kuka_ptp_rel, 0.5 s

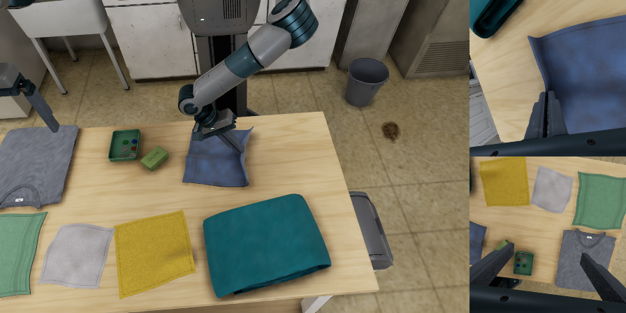R joints 118 45 -106 60 -75 104 -166, 688 -481 364, 0 0 -100, 0 -100 0, 128. L joints 103 -6 -126 90 -81 85 -100, 564 27 52, 8 52 -85, -13 -84 -52, 4. Torso joints 727. Camera 1202 -15 917, -58 2 -82, 7 100 -2

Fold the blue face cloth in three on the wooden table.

R: PTP_REL {A1 -0.05, A2 0.03, A3 -0.01, A4 0.16, A5 -0.01, A6 -0.07, A7 0.15}
L: PTP_REL {A1 -4.95, A2 -10.07, A3 1.97, A4 -13.12, A5 0.50, A6 8.83, A7 -1.64}
L: GRIP(5.3)
SET_torso({t1 0.9})
